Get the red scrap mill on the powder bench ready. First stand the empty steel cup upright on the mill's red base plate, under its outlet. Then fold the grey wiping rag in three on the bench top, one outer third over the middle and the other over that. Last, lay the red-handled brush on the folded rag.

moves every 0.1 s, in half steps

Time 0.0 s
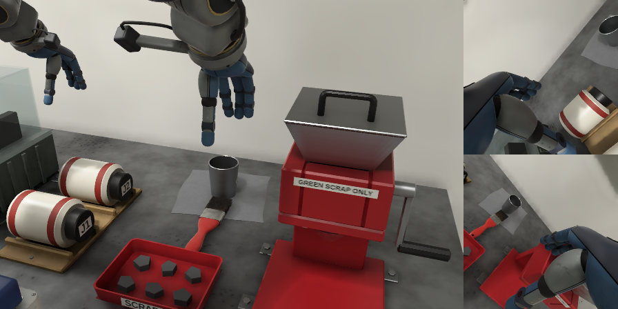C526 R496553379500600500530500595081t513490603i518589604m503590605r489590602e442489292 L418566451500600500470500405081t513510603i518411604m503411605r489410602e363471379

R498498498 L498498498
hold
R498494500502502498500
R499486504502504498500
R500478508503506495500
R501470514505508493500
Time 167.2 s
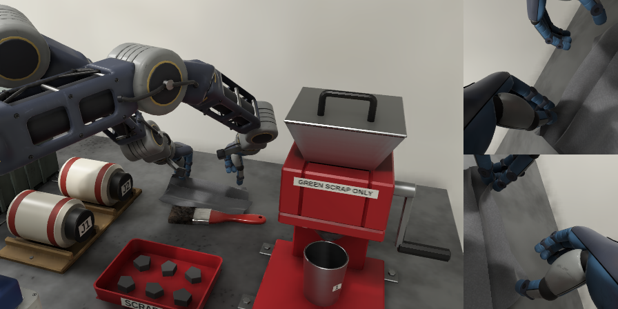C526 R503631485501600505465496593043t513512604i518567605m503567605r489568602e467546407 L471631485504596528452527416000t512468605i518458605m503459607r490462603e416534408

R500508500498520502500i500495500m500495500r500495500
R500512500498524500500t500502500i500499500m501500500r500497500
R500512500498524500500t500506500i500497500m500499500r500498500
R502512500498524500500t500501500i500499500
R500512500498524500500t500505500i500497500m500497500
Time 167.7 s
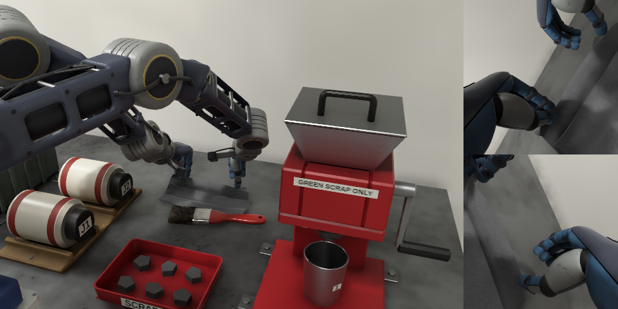C526 R503635485500600503486498599034t513517604i518563605m503564605r490564602e465544408 L471631485504596528452527416000t512468605i518458605m503459607r490462603e416535408

R498512500498518500500t500501500i500499500m500500501
R498512500498510500500t500499500m500499500
R498514498498506500500
R498514498498506500500m500499500
R500514500498504500500e500516500
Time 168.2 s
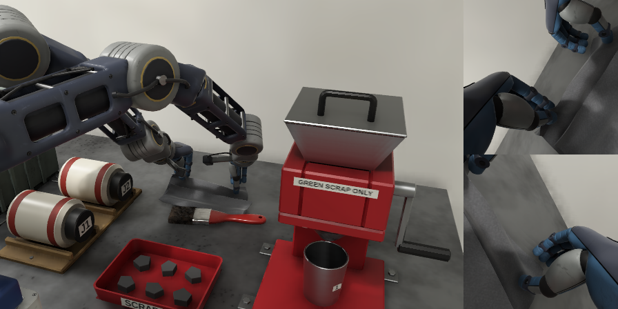C526 R503640485500600500495500600033t513517604i518562605m503563605r490563602e463546410 L471631485504596528452527416000t512468605i518458605m503459607r490462603e416535408

R500514500e506518497
Re504512499
R497502496t499500500
hold
Rt499499500
hold
Rt499504500i500496500m500495500r500495500
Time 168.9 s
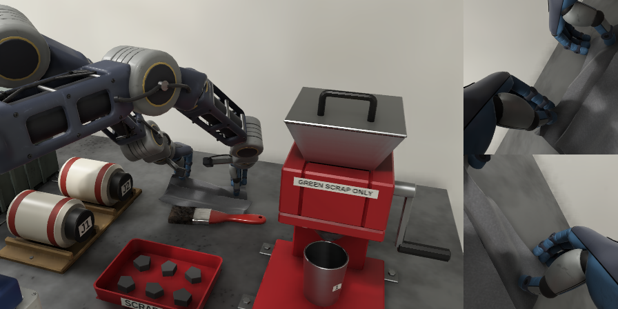C526 R503641486500600500495500600033t513516604i518562605m503562605r490563602e464547409 L471631485504596528452527416000t512468605i518458605m503459607r490462603e416535408

R497506496
R497508496i500496500m500495500r500495500
Rt500504500i500496500m500495500r500495500
Ri500496500m500495500r500495500
R497506496i500496500m500494500r500495500
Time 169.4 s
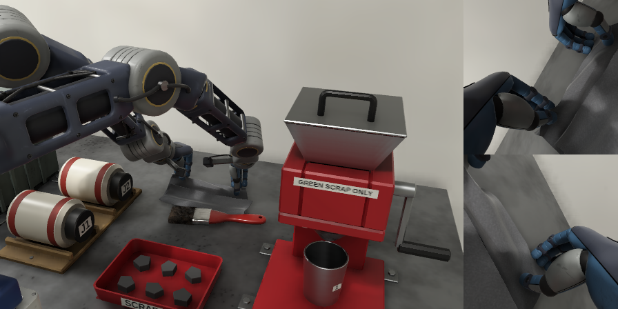C526 R504641485500600500496500600023t513520604i518556605m503554606r490555602e464547410 L471631485504596528452527416000t512468605i518458605m503459607r490462603e416535408

Rt500504500i500496500m500494500r500495500
Rt500504500i500496500m500494500r500495500
R495504497t500504500i500495500m500494500r500494500
Rt500499500i500495500m500494500r500494500
Ri500495500m500494499r500494500
